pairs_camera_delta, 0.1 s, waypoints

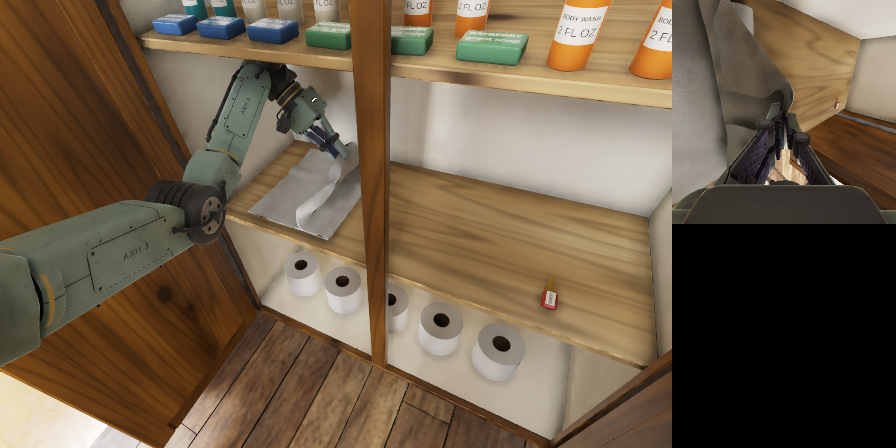R 12 -159 772, 67 70 25, 57 -27 -77, 4. Camera 563, -10 -70 -71

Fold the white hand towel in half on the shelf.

position x=+18 y=+2 z=-13 rotation rx=-1.2 ry=+1.6 rz=-1.3 grip=-4
